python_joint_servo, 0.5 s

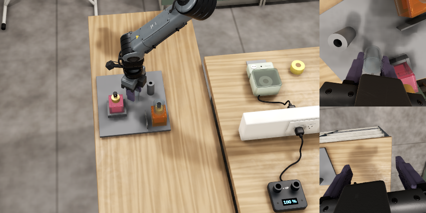R joints 16 -9 -32 81 6 -99 27, 463 17 260, 0 0 -100, 0 -100 0, 94. L joints 30 51 -79 69 -40 -18 -125, 340 410 53, 0 -1 -100, 65 76 0, 38. Torso joints 771. Base. Camera 491 1451 1474, -13 -56 -82, -98 21 1
right.servo_j([0.280, -0.161, -0.563, 1.409, 0.109, -1.731, 0.475])
right.gripper.move(0.094)
left.servo_j([0.519, 0.889, -1.375, 1.202, -0.705, -0.306, -2.174])
left.gripper.move(0.038)
torso.move(0.771)
base.move(0.000, 0.000, 0.000)

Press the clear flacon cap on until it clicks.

left.servo_j([0.628, 1.072, -1.298, 1.489, -0.935, -0.344, -2.036])
left.gripper.move(0.000)
